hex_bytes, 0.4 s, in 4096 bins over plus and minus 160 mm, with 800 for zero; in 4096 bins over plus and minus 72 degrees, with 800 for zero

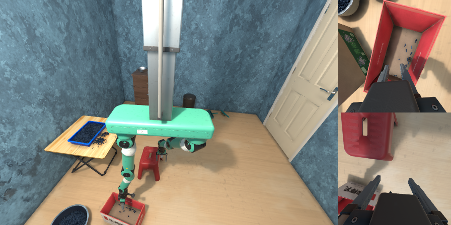R -19 1198 934, 0 100 0, 100 0 -4, 80. L -328 1358 572, -9 99 -13, -9 12 99, 30. Base. Camera 1587, 3 55 84, 100 -5 0

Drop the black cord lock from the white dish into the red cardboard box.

8098038008008008000007FA74568A8638217BC9F5800800800
